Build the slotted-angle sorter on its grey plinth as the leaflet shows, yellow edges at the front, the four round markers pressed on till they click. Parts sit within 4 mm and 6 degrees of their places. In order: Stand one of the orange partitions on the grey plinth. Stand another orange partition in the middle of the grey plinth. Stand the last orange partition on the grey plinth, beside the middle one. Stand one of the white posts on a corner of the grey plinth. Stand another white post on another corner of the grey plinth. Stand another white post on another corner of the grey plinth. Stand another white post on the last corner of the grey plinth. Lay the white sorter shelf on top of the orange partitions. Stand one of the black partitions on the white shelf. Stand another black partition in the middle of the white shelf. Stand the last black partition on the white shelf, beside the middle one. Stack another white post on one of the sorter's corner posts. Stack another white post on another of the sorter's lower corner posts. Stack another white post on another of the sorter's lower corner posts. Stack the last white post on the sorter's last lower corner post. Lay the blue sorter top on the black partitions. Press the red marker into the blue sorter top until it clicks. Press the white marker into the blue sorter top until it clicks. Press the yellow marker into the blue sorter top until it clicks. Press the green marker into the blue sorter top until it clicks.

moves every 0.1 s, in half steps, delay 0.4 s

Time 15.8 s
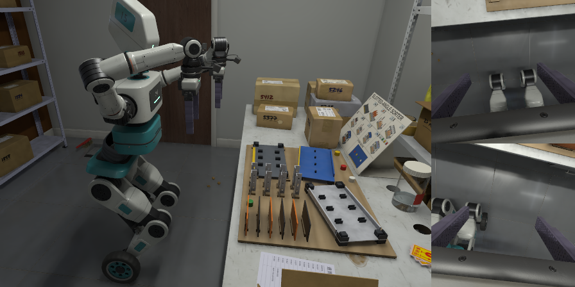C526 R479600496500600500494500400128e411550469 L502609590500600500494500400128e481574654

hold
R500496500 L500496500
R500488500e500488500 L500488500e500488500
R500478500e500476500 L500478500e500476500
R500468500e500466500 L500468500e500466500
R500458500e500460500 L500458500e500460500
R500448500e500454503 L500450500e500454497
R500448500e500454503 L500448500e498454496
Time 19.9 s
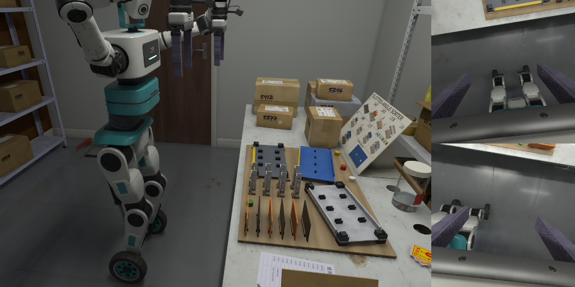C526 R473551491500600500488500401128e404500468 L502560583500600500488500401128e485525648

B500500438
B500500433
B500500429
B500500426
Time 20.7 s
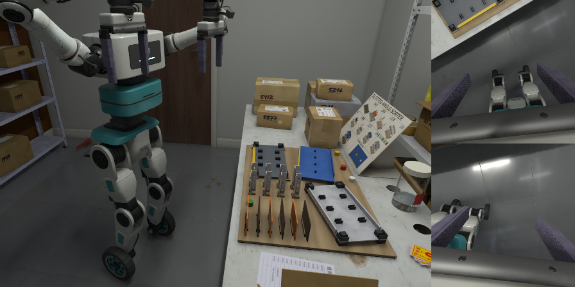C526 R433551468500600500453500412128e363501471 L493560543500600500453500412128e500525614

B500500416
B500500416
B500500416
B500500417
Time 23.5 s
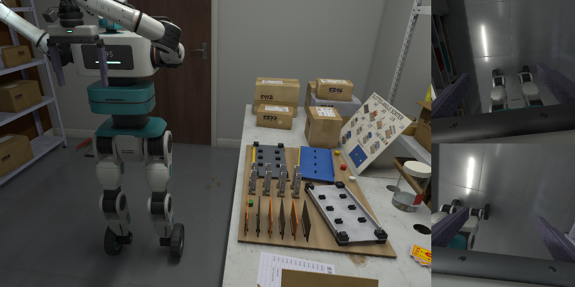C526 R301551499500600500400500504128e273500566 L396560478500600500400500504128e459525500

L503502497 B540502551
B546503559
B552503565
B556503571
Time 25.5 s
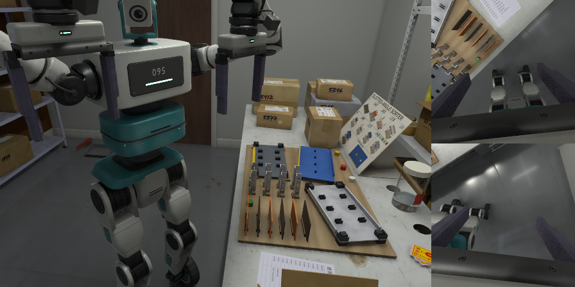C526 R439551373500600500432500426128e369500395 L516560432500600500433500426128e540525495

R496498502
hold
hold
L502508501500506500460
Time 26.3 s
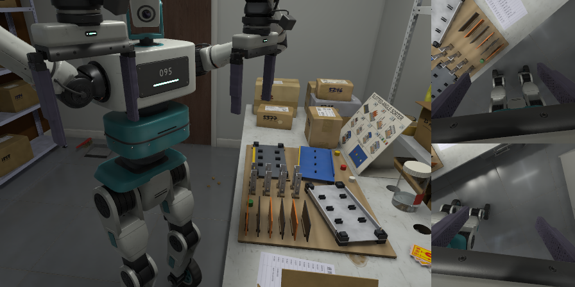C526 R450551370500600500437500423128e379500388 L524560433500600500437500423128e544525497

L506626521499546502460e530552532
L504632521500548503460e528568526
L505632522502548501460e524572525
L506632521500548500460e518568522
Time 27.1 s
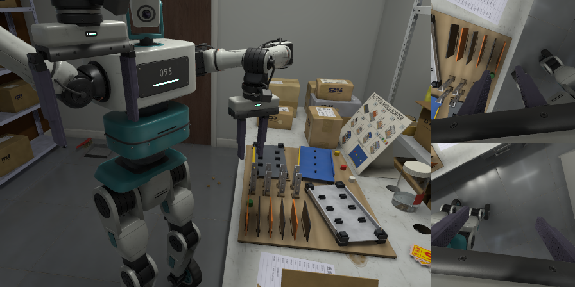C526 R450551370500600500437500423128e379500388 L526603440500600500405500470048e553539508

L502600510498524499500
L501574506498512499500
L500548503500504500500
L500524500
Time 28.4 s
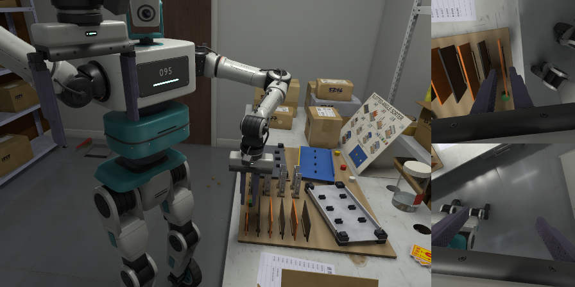C526 R450551370500600500437500423128e379500388 L527647445500600500401500512024e554565513

Le499506502
hold
hold
hold
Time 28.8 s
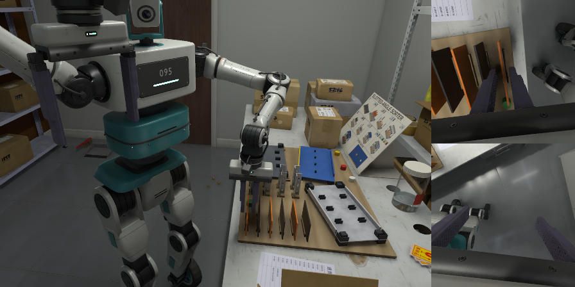C526 R450551370500600500437500423128e379500388 L527654445500600500401500512024e554567513

hold
hold
L500480500
L500454503500498500500
L505426517500494500500
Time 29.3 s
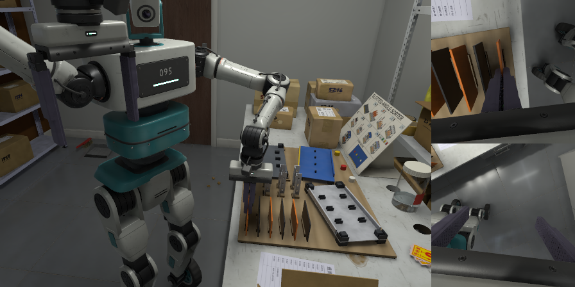C526 R450551370500600500437500423128e379500388 L527655445500600500401500512003e554568513

L511408537501488498500
L519406565500476500500e518450566
L525420590502466501500e517450594
L530442609502460501500
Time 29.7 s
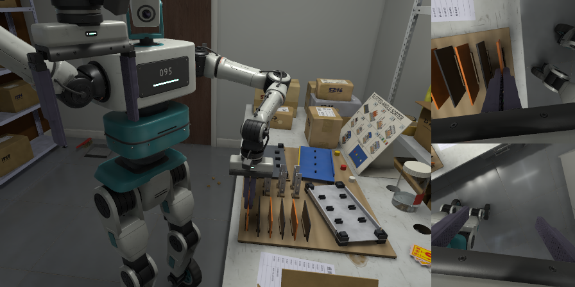C526 R450551370500600500437500423128e379500388 L527648445500600499401500511003e554566514

L534460623502456501500
L536474627503454503500
L536486630503452503500
L536496630502452501500
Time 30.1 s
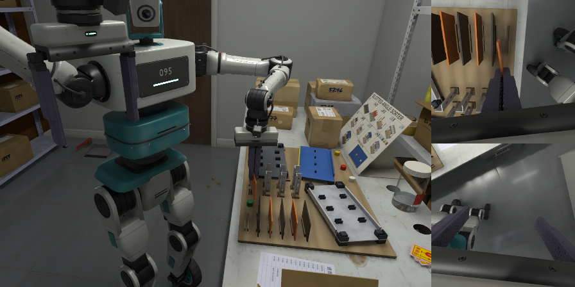C526 R450551370500600500437500423128e379500388 L532629461500600499400500491003e558556528

L536502630502452501500
L536508630503452500500
L537512628503454500500
L535512624503456500500
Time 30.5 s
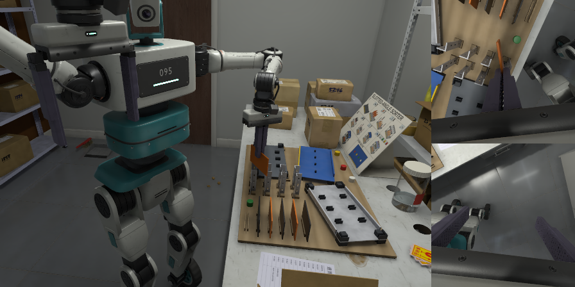C526 R450551370500600500437500423128e379500388 L540624488500600499409499458003e555553559

L533514620502456501500
L533516615502458501500e411496564
L531518611503460500500e420500551
L529520604501462498500e430500538
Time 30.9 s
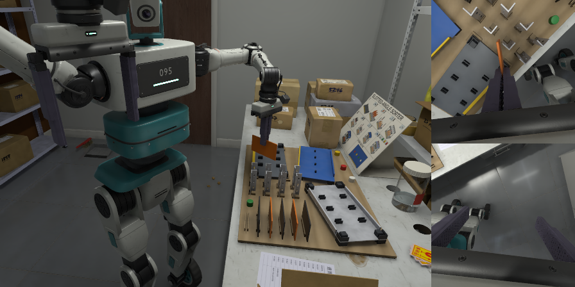C526 R450551370500600500437500423128e379500388 L549626516500600499429499429003e538552588

L528524598501464498500
L526528591501466498500
L524532584502468501500
L521538572500472500500
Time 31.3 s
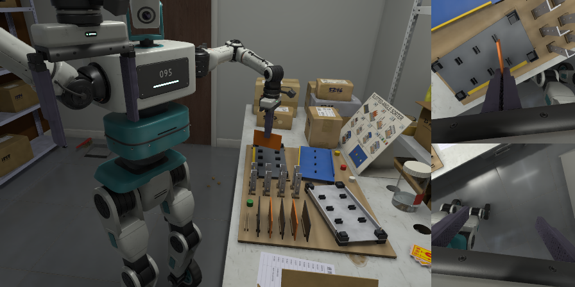C526 R450551370500600500437500423128e379501388 L556630541500600499455499411003e518550603

L518544561501478498500
L511544540501486498500e500504500
L506536518e503508500
L503520505501498498500
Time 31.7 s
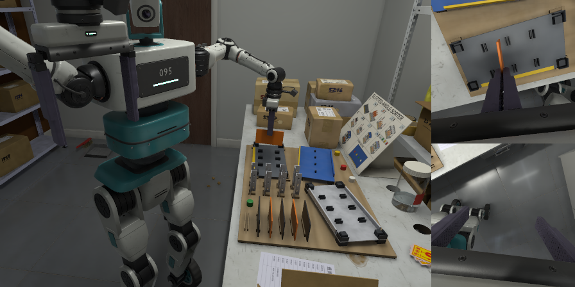C526 R450551370500600500437500423128e379500388 L561635558499600499476499403003e508549607

hold
hold
hold
L500510500
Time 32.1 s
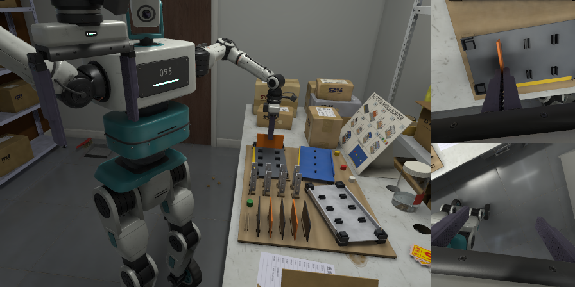C526 R450551370500600500437500423128e379500388 L564645567500600499487499401003e507549608

L499518502497498500500
L499520502
L499518502
L500518500
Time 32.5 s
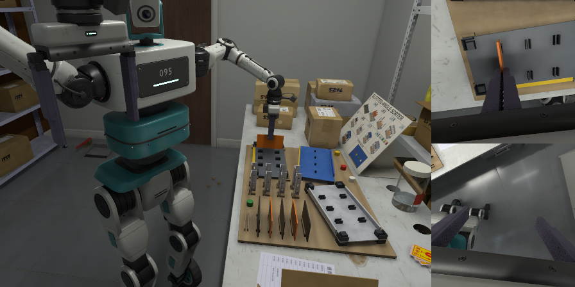C526 R450551370500600500437500423128e379500388 L564645567500600500488500401003e507549608

L501516498500500500517
L500510500
hold
hold
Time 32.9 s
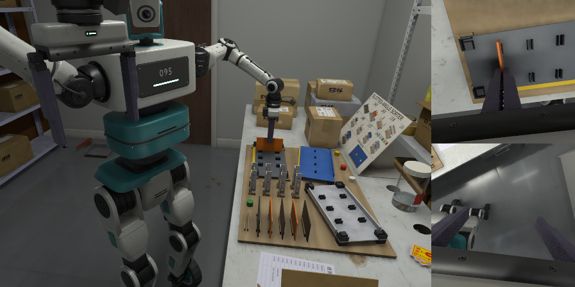C526 R450551370500600500437500423128e379500388 L563650568500600499488499401003e508549607

hold
hold
L501478498
L499456494500502500504
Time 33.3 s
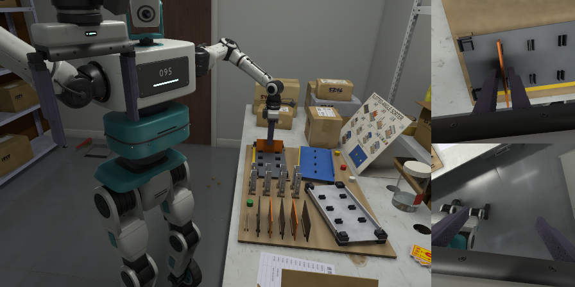C526 R450551370500600500437500423128e379500388 L563651568500600499488499401020e509549607

L497444482500506500500
L493442461500514500500
L491452423500528500500e526508490
L487464389500540500500e553512479
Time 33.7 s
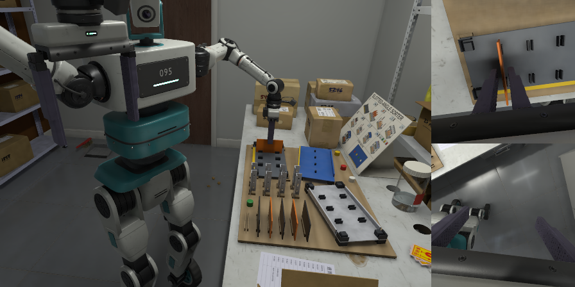C526 R450551370500600500437500423128e379500388 L564648567500600499488499401020e508549607

L484478374500546500500e576510467
L483490370502548501500
L482498367500548500500
L482502367499548502500
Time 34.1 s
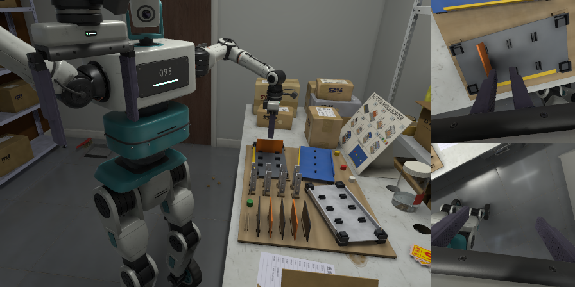C526 R450551370500600500437500423128e379500388 L562637555500600499473499404024e508549607

L482506367499548502500
L484510368500548500500
L484512368498548499500e583510389
L483512370497546500500
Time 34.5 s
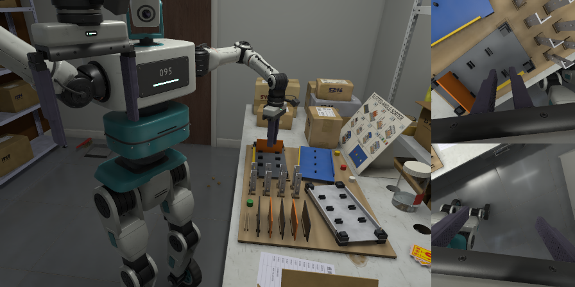C526 R450551370500600500437500423128e379500388 L558635530500600500444500417024e528551597

L484512374497544500500
L482514380498544499500
L486514385498542499500
L487512389498540499500
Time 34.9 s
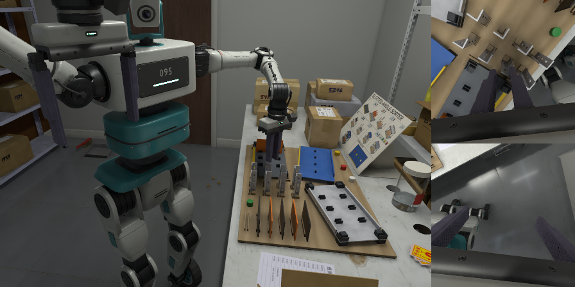C526 R450551370500600500437500423128e379500388 L554637497500600500416500446024e548554574

L488512395498538499500e509508394
L489514400498536499500e501508400
L489516406497534500500e495506408
L490518417497530500500e490510420
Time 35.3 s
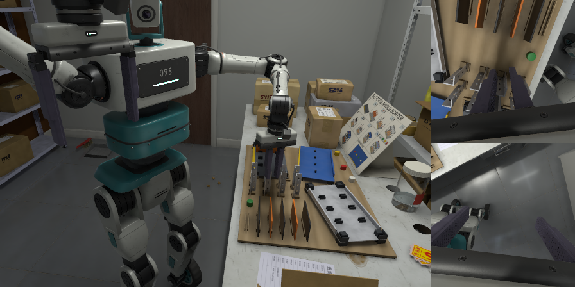C526 R450551370500600500437500423128e379500388 L550640472499600500403500476024e557557548

L494518438498522499500
L494516459498514499500
L498510480498508499500
hold
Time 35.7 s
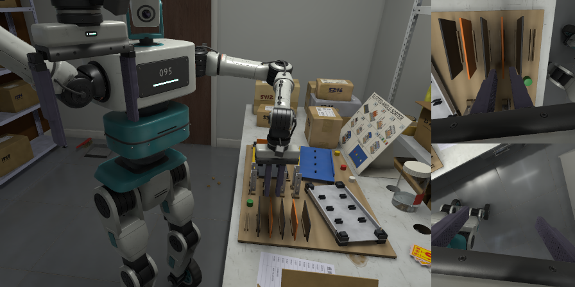C526 R450551370500600500437500423128e379500388 L547643450499600500400499503024e558559525

hold
L500500500
L500502500
L500518500
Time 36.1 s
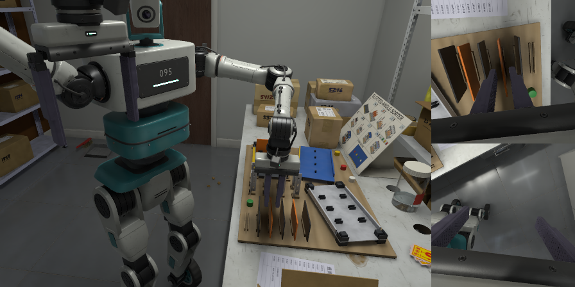C526 R450551370500600500437500423128e379501388 L546646443500600500401500512024e556561515

L500534500
L500540500
L500534500498500499476
L500520500
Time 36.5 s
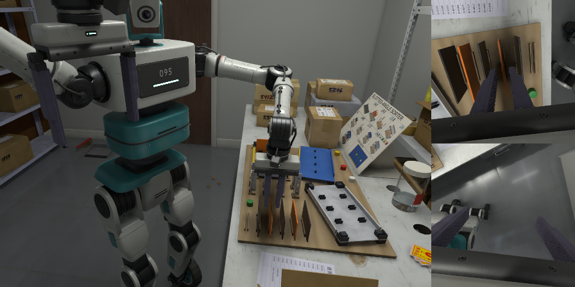C526 R450551370500600500437500423128e379501388 L546647443500600500401500512024e556561515

hold
hold
hold
hold
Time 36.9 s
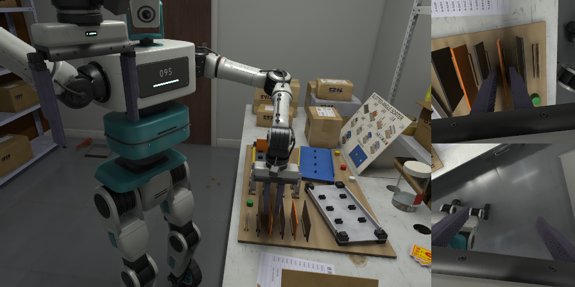C526 R450551370500600500437500423128e379501388 L546654443500600500401500512024e555565514

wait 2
L500480500
L500456503500498500500
L501428514500494500500
L503408531502488501500e514450537
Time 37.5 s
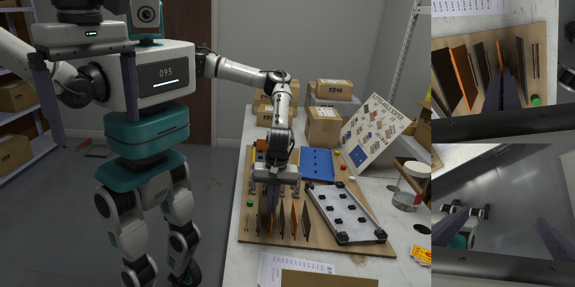C526 R450551370500600500437500423128e379501388 L546655443500600499401500512003e555566515

L507406558502476501500e515450561
L511416584502466501500e513454588
L514438607502456501500
L515458621503450503500
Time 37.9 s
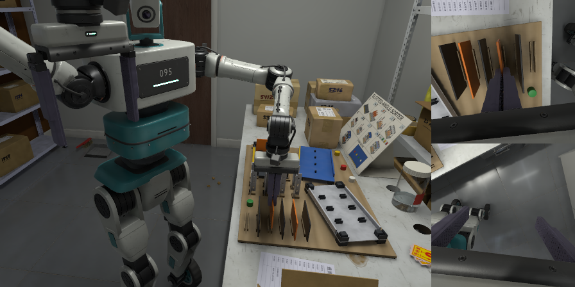C526 R450551370500600500437500423128e379501388 L546646444501600499401501510003e556562517

L516476626502448501500
L516488629502446501500
L516498632502446501500
L516506632503446503500
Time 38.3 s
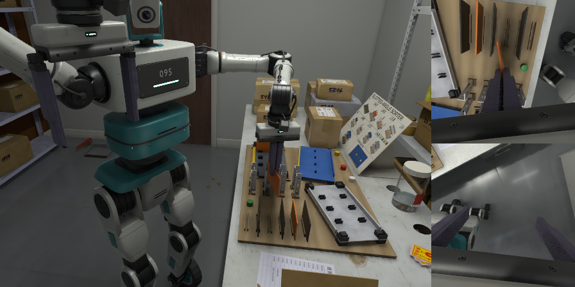C526 R450551370500600500437500423128e379501388 L549627464501600499402501481003e559552535

L516512629503446503500
L517516625502446501500
L516518619500450500500
L514518615502454501500
